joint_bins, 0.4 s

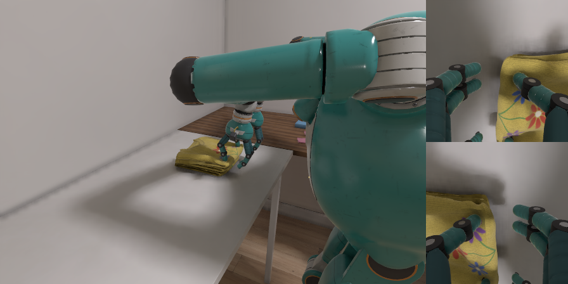R joints 84 60 -92 122 -111 67 80, 393 -165 852, 16 1 -99, -98 -8 -16, 40, tips 0 -29 146, 12 28 147, -12 28 147. L joints 88 26 -87 103 -110 79 103, 382 -29 850, 17 1 -99, 98 8 17, 40, tips 0 29 146, 12 -28 147, -12 -28 147. Torso joints 485. Base. Camera 67 694 1229, 44 -82 -37, -88 -48 -1

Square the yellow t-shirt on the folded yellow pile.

130 127 130 124 148 132 118 90 128 126 128 128 130 128 128 130 128 126 129 133 124 143 129 119 89 128 130 128 128 126 128 128 127 128 128 128 128 128
